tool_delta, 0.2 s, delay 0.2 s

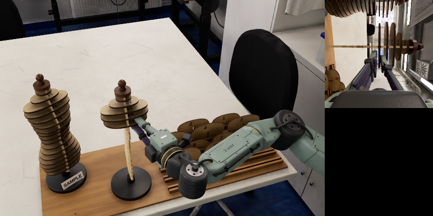R -65 643 734, -56 0 83, 0 -100 0, 8. Base. Camera 950, 0 62 78, 100 0 0

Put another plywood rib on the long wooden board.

R500500503500500500492 B500500500
